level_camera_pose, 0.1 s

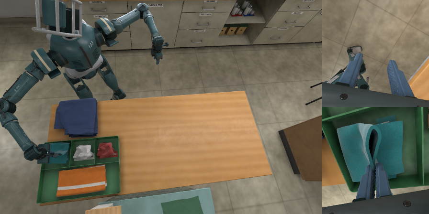R -608 1230 159, -1 99 12, 12 12 -99, 5. L 57 1147 875, 0 100 -1, 35 -1 -94, 44. Base. Camera 1323, 7 92 38, 100 -8 0
R348808290499599512512512401005 L514787469500600499535499406044 B500500500

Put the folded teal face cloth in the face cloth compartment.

R348804292499599510512511401000
